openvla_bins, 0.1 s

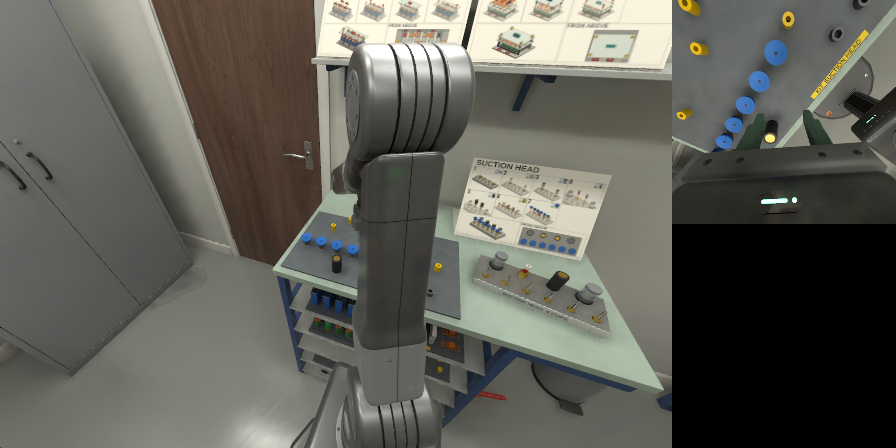R 91 63 751, 1 78 62, 33 59 -74, 54. Base. Camera 1533, 0 -78 -63

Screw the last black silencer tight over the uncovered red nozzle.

110 130 133 128 119 121 125 128 128 128
